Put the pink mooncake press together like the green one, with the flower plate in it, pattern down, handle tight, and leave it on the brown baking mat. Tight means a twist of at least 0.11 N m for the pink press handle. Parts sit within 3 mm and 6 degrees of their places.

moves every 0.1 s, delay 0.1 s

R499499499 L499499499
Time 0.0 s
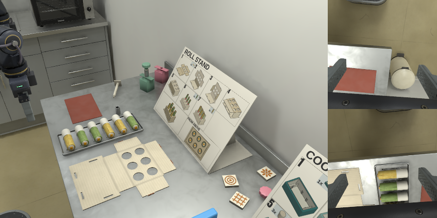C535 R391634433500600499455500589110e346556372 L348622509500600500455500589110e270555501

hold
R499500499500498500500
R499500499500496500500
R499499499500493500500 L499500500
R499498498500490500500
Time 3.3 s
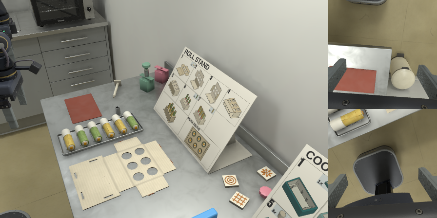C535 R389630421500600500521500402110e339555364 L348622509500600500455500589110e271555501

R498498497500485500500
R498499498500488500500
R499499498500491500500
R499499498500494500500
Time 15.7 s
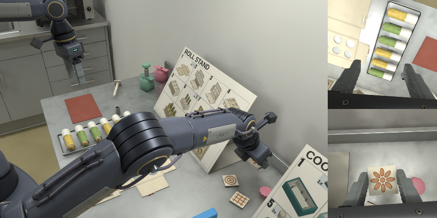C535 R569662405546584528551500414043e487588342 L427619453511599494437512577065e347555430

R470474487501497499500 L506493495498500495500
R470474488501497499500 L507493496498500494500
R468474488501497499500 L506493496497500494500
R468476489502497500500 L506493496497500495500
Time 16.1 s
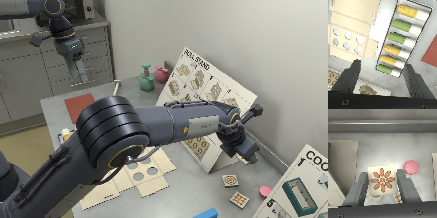C535 R557652399547583531554500416043e477574334 L430616451519598490438519576065e345555430

R469477491502498502500 L507493496497499495500
R472481495503502507500 L507494495497499495500
R474484500505505513500 L505494495497500495500
R474487506506507516500 L505494495497500494500
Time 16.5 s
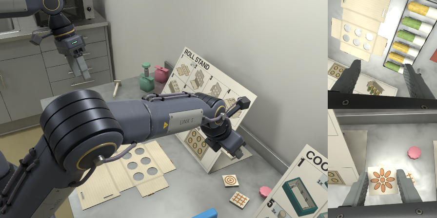C535 R545643397542584534554507416043e468566326 L433614449525596486439527574065e345555430

R475489509506507516500 L506493495497500494500
R475490512505507516500 L506493496498500495500
R475490514506507516500 L506493496498500495500
R474491515506507516500 L506493495497500495500
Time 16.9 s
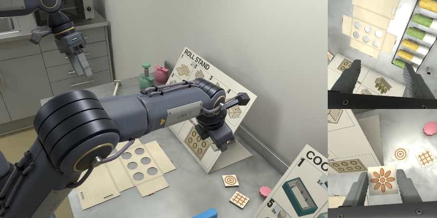C535 R535639401526589538541525412043e467566324 L436611448532593483442534574065e344555429

R473491515506507515500 L506493495497499494500
R473491514505506516500 L507493496497499494500
R472490512505505516500 L507493496497500495500
R473489512505505517500 L507493496497500495500
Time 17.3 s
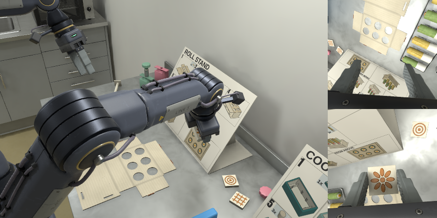C535 R524636407509590543525540412043e467566325 L439608446540589479444542571065e342555429

R472489513505504517500 L506493494497500495500
R471489514504504517500 L505493494497500495500
R470489514504504517500 L506493495498500494500
R470488514504504517500 L506493496498500494500
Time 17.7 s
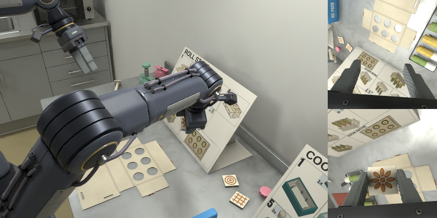C535 R513631413491587549509549414043e468566325 L442606444546585475447549569065e342555429

R470487513505504517500 L505493495497500495500
R472486512505504517500 L506493495497499495500
R474487510504504517500 L506493495497499495500
R473486511504503518500 L506492494497500494500
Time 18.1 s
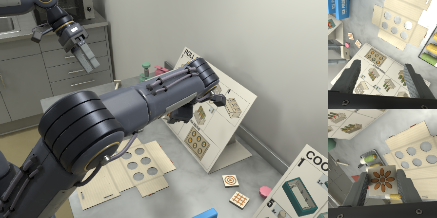C535 R501626418474579555491555417043e469567325 L445603442552581472450555567065e341555429

R472486511504501517500 L505492495497500494500
R471485511504501517500 L505493495497500495500
R471484512504501518500 L505493495497500495500
R473484511504501518500 L506492494498500495500
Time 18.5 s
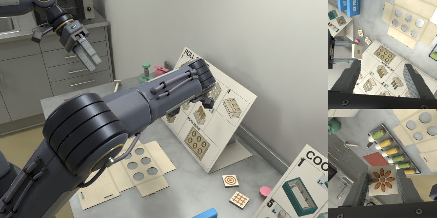C535 R490620423457568560475555420043e470568325 L447600441558575469455562565065e341555428

R475484510504501518500 L506491494498500495500
R477483508504501518500 L506492494497500494500
R479483507504501518500e503503502 L506493496497499494500
R481483506504500517500 L506493496497499495500
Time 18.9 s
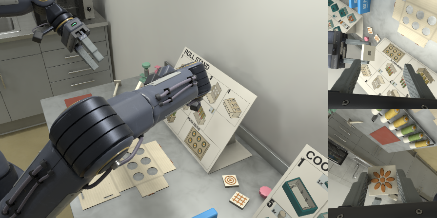C535 R480614427443551564460551424043e472569325 L450597438564569466460567562065e340555428

R481484505504498517500 L505493495497500495500
R483484503504498517500 L505493496497500495500
R484484503504498517500 L506493496497500495500
R485484502505498518500 L506492495497500495500
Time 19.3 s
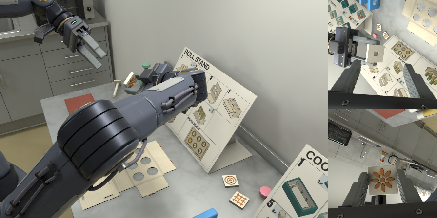C535 R473607430431532565450544426043e474571326 L453594437569563464464573559065e340555428

R485484502505497518500 L506492494498500494500
R486484501505498518500 L506492495498500494500
R487484500504498516500 L506492495497500495500
R490487499503498513500 L504494496498499496500
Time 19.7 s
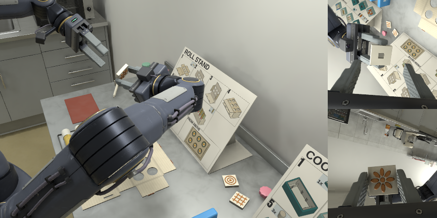C535 R467601431424509565442535427043e477574326 L456591435573556462470577556065e340555428

R494491499502499509500 L502496497499500497500
R497495499
R498498499501500501500 L500499499
hold
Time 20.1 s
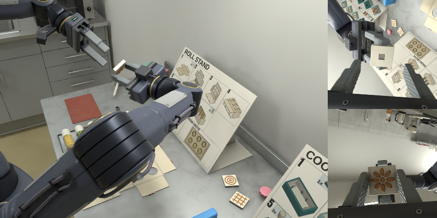C535 R466598431423499564439530427043e479575325 L457590435575553461473579555065e340555428

hold
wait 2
L498499499
hold
L498499499
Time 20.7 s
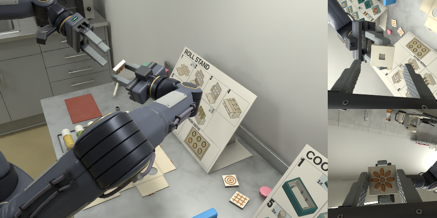C535 R465598431423499564439531427043e479576325 L457590434575553461473579555065e340555428

hold
hold
L503502497499500500492
L507505494
L511509492
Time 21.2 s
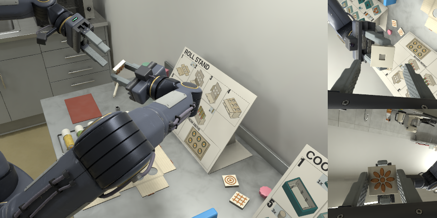C535 R465598430423499564439531427043e479576325 L457591434575553460472579554065e340555428

L512510491
L513510492
L513510492500501500500
L510507493
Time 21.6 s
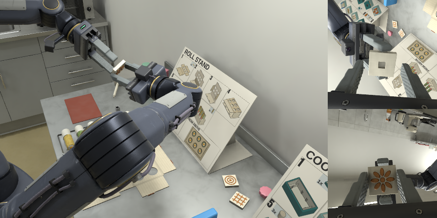C535 R465598430423499564439531427043e479576325 L463595431575553460472579554057e344555430

L506504494
L502501496
hold
hold
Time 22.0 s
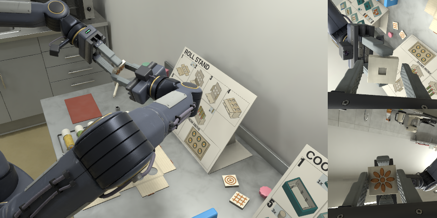C535 R465598430423499564439531427043e479576325 L466597429574553459473579554057e347555431

hold
L499499500500500499493
hold
hold
hold
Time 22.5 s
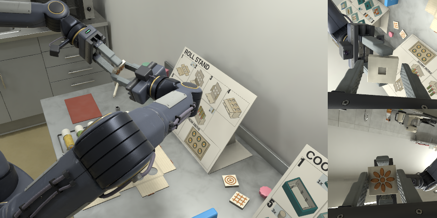C535 R465598430423499564439531427043e479576325 L466597429575553459474580554051e347555431

L499499499500500500493
hold
L499499499500500500493
hold
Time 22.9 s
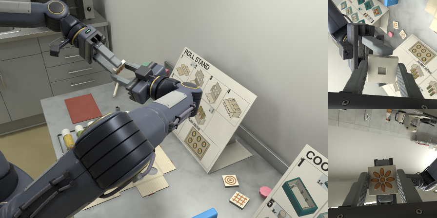C535 R465598430423499564439531427043e479576325 L466597429575553459473580554044e347555431

hold
hold
hold
hold
R499499500500500500517
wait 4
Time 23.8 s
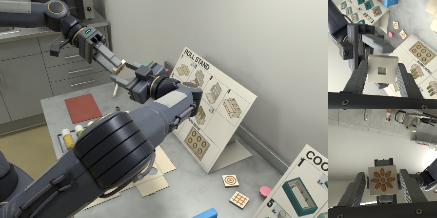C535 R466598431423499564439530427059e479576326 L466597429575553459473580554043e347555431

hold
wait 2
R507499492
R517498484500500499500
R525499478498500497500
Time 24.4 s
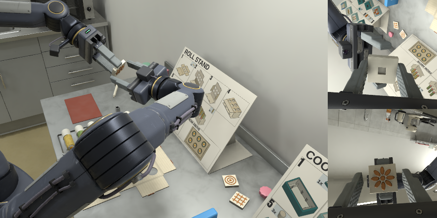C535 R467598429423499564439530427060e479576325 L466597429575553459473580554043e347555431

R527501476496500494500
R523507478493500490500
R520512481490500486500 L498500500
R516515485489499484500 L496504501501500502500
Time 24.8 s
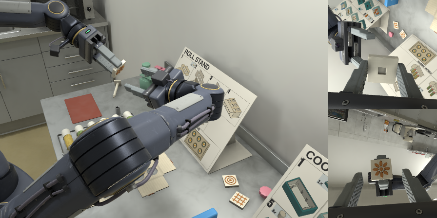C535 R478599420424512563442531425060e478575321 L466597429575553459473580554043e347555431

R514517488489499484500 L494508502502500504500
R512518489490500485500 L492512501503500506500
R512518488490500484500 L491515501504500507500
R513519488489500484500 L490516502504500508500
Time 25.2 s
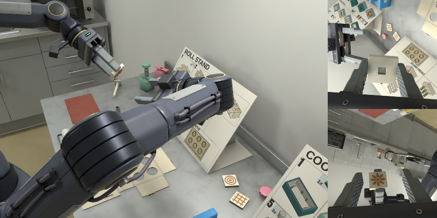C535 R484607415429537559449531420060e476573322 L464601430571558461468576557043e347555431

R514519489489500484500 L489516504504500508500
R516519489490500484500 L489516504505500508500
R518517487490499484500 L489516503505501508500
R521516486490499484500 L489516502504501508500
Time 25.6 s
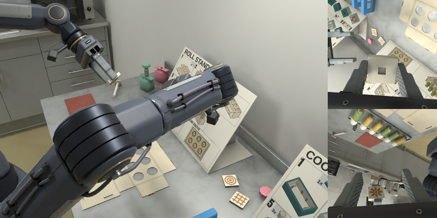C535 R491615410440561552457530415060e473570323 L460608431564568465460568561043e347555431

R522516486491499483500 L489516503504500507500
R523517485491499483500 L488516503505500507500
R522517485491498483500 L487516503505500508500
R524516485491498483500 L488516503504500508500
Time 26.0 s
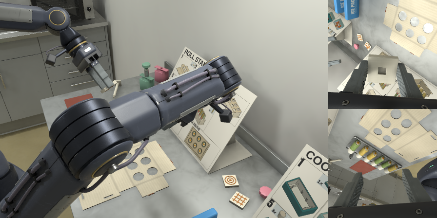C535 R500622404455579541465527410060e472569324 L455614432556577469454560566043e348555431

R525516486491499483500 L489517503504500508500
R524515486491499483500 L489516503505501508500
R524516486491499483500 L489516503505501508500
R524514487491498483500 L489516503504500508500
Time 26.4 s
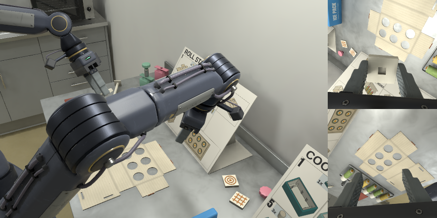C535 R511629398475592530473523406060e470568326 L451621434547585474448550569043e349555431

R525513488491498483500 L489517503504500508500
R524511489492497483500 L489517503505500508500
R523511489492497483500 L489517502505500507500
R523510489492497483500 L489516502504500507500
